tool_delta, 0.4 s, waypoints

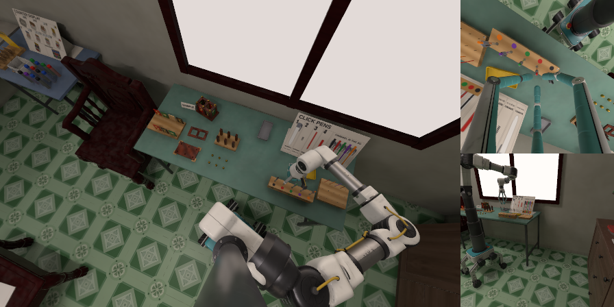R 325 1079 268, 0 100 0, -93 0 37, 25, tips 0 -18 200, 16 9 199, -16 10 199. Base. Head 39 69. Camera 2039, 0 93 36, 100 0 0

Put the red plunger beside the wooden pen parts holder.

R500499515500499500501t500500500i500500500m500500500 B500500500
